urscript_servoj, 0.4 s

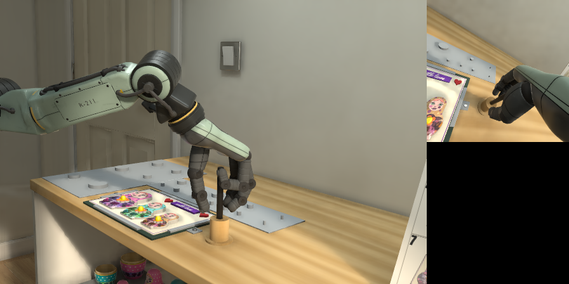R joints 78 43 64 23 -78 -38, 321 -693 877, 0 -1 -100, 78 -63 0, 31, tips 20 29 149, 31 79 150, 8 79 150, -13 48 79. Torso joints 593. Camera -414 -1090 1140, 86 48 -18, 49 -87 3
servoj([1.3624, 0.7564, 1.1228, 0.3967, -1.3616, -0.6668])
rq_move(186)
set_thumb([0.020, 0.029, 0.149])
set_index([0.031, 0.079, 0.150])
set_middle([0.008, 0.079, 0.150])
set_ring([-0.013, 0.048, 0.079])
set_torso([0.593])

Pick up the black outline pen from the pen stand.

servoj([1.3609, 0.7515, 1.1100, 0.3973, -1.3435, -0.6721])
rq_move(202)
set_thumb([0.020, 0.033, 0.149])
set_ring([-0.013, 0.048, 0.080])
